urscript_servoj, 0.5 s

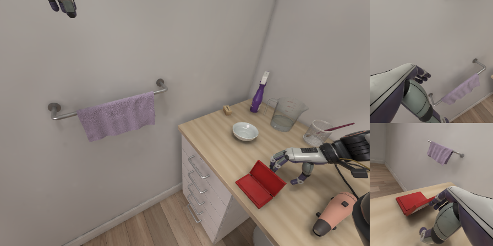R joints 46 110 -101 100 4 43 68, 212 -491 841, 0 31 -95, 87 48 15, 55, tips 15 13 122, 21 83 123, 4 84 123, -13 86 119, -27 87 105. L joints 107 5 -54 73 55 -111 54, 572 -40 1307, 0 0 -100, -100 0 0, 93, tips 15 10 122, 21 -103 119, 4 -105 123, -13 -106 119, -28 -102 98. Torso joints 407. Camera 121 -43 1326, 67 -39 -63, -50 -86 0
servoj([0.8004, 1.9251, -1.7674, 1.7445, 0.0724, 0.7491, 1.1782]) # right
rq_move(104) # right
set_thumb([0.015, 0.013, 0.122]) # right
set_index([0.021, 0.083, 0.123]) # right
set_middle([0.004, 0.084, 0.123]) # right
set_ring([-0.013, 0.086, 0.119]) # right
set_little([-0.027, 0.087, 0.105]) # right
servoj([1.8600, 0.0901, -0.9499, 1.2760, 0.9669, -1.9454, 0.9344]) # left
rq_move(0) # left
set_thumb([0.015, 0.010, 0.122]) # left
set_index([0.021, -0.103, 0.119]) # left
set_middle([0.004, -0.105, 0.123]) # left
set_ring([-0.013, -0.106, 0.119]) # left
set_little([-0.028, -0.102, 0.098]) # left
set_torso([0.407])

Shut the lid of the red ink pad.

servoj([0.6623, 2.1237, -1.5836, 2.1843, -0.0923, 0.2192, 1.2109]) # right
rq_move(86) # right
set_thumb([0.015, 0.010, 0.122]) # right
set_index([0.021, 0.086, 0.123]) # right
set_middle([0.004, 0.086, 0.123]) # right
set_ring([-0.013, 0.087, 0.119]) # right
servoj([1.8585, 0.0910, -0.9499, 1.2779, 0.9666, -1.9446, 0.9352]) # left
